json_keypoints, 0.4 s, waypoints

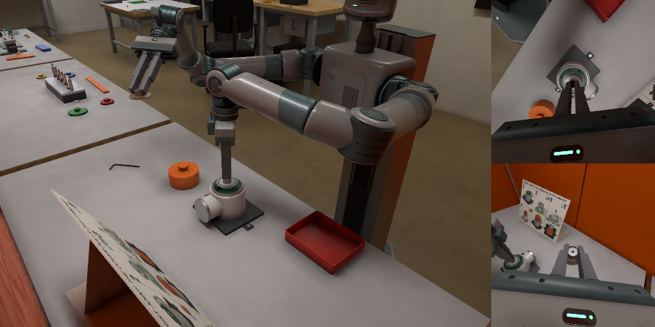R 794 -103 327, 62 56 -56, 67 -74 0, 22. L 649 123 133, 1 -1 -100, 49 87 0, 9. Base. Camera 1018 852 665, -43 -73 -52, -86 51 0
{"right": {"points": [720.1, -170.1, 393.8, 780.0, -87.7, 327.1, 807.9, -118.5, 327.1]}, "left": {"points": [648.3, 123.2, 253.2, 656.1, 135.0, 133.2, 642.1, 110.1, 133.3]}, "base": [0.0, 0.0, 0.000]}

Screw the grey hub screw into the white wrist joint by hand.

{"right": {"points": [719.5, -168.0, 394.0, 787.5, -94.4, 327.3, 800.8, -109.4, 327.3]}, "left": {"points": [648.2, 123.9, 253.5, 657.0, 143.4, 133.4, 640.9, 103.0, 133.6]}, "base": [0.4, 0.2, 0.000]}
